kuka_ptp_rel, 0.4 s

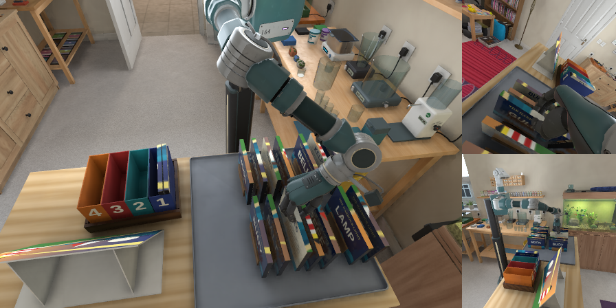R joints 90 16 -119 57 -100 94 -30, 651 -192 181, 11 -4 -99, -26 -96 1, 9, tips 16 36 123, 23 60 125, 6 60 124, -10 40 63, -21 39 57. Torso joints 845. Base. Camera 844 -474 757, -60 27 -76, 40 92 1

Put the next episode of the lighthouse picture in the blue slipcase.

PTP_REL {A1 11.49, A2 9.56, A3 2.07, A4 15.38, A5 2.72, A6 8.21, A7 1.86}
GRIP(0.0)
SET_thumb({thumb_x -0.5, thumb_y 1.8, thumb_z -0.4})
SET_index({index_x -0.1, index_y -3.6, index_z -1.0})
SET_middle({middle_x 0.3, middle_y -2.0, middle_z -0.4})
SET_ring({ring_x 0.2, ring_y -0.2, ring_z -3.8})
SET_little({little_x 0.5, little_y 0.7, little_z -2.5})
